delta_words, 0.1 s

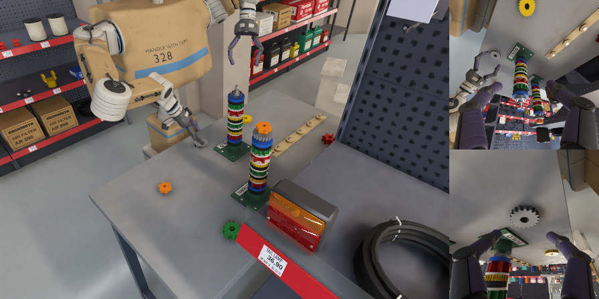R -97 703 922, 52 84 13, -24 -1 97, 75, tips 0 -46 146, 0 46 146. L 79 447 1048, -5 88 -47, 99 0 -10, 74, tips 0 46 146, 0 -45 147. Base. Camera 754, 0 65 76, 100 -1 0

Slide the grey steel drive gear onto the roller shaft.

R right 1 down 12 tipaway 0 open 1t500500500i500500500 L right 0t500500500i500500500
